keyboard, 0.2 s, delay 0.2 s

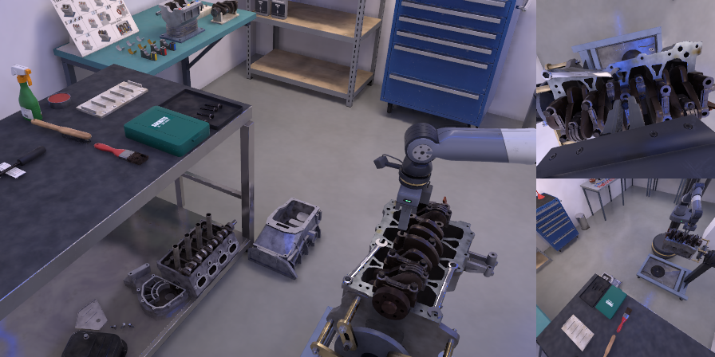R 339 827 951, 0 100 0, 37 0 93, 13. Base. Camera 1864, 1 60 80, 100 -2 0

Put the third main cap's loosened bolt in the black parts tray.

> r13 w1 x13
